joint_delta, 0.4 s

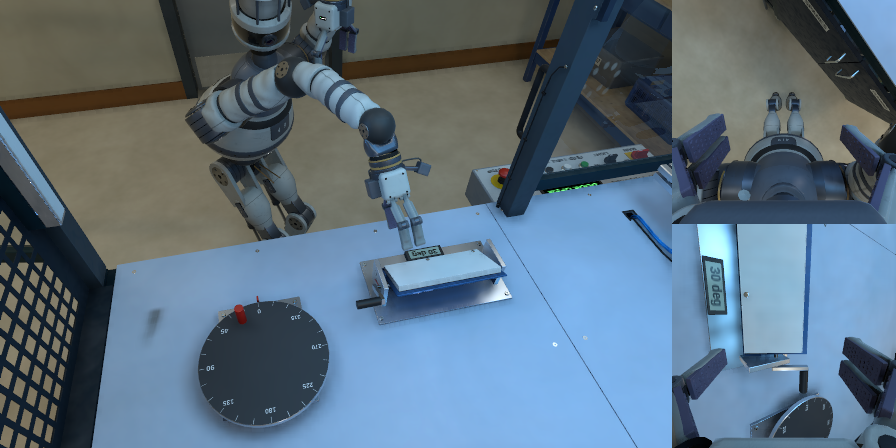R joints 149 -19 -46 56 40 -57 111, 636 -291 157, 47 -26 -84, 60 -60 53, 120. L joints 170 6 85 69 -33 -110 71, 281 -2 308, 0 0 -100, 0 -100 0, 120. Torso joints 392. Camera 834 -853 850, -36 56 -75, 84 54 0

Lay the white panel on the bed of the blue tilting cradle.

done
